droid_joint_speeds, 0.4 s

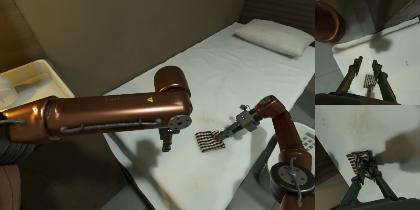R joints 97 48 -92 7 -34 100 -35, 842 -327 551, -15 60 -79, 19 -76 -62, 19. L joints 138 46 -82 99 116 -91 2, 679 -14 778, 0 2 -100, 98 17 0, 38. Torso joints 29. Camera 406 2 1292, 66 2 -75, 3 -100 0

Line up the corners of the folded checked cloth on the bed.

[0.36, 0.33, -1.18, 0.74, 0.90, -0.40, 0.07, 0.83, 0.00, 0.00, 0.00, 0.00, 0.00, 0.00, 0.00, 0.73, 0.002]
